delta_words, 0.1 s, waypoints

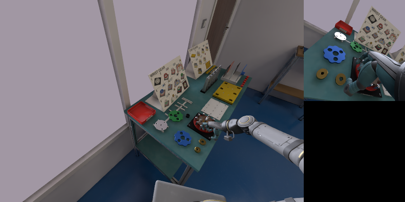R 308 594 365, -18 98 -10, -47 0 88, 33, tips 12 8 91, 13 70 92, 5 37 62. Base. Camera 1481, 0 68 73, 100 0 0

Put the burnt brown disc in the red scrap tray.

R right 4 up 23 away 15 tipaway 1 cw 5 tipright 2 open 1t500501500i500500500m500500499 B500501500
